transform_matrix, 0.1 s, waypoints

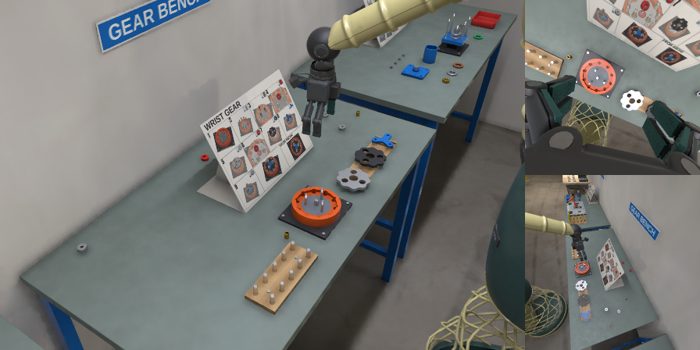R 679 -194 280, -1 0 -100, -18 -98 0, 112. Base. Camera 569 972 1019, 18 -76 -62, -98 -22 -1
matrix: 0.983 -0.183 -0.006 0.679 -0.183 -0.983 -0.004 -0.194 -0.005 0.005 -1.000 0.280; gripper: 0.112
base: 0.000 0.000 0.000

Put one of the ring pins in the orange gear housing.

matrix: 0.962 -0.272 0.003 0.679 -0.272 -0.962 -0.002 -0.155 0.003 0.002 -1.000 0.237
base: 0.000 0.000 0.001
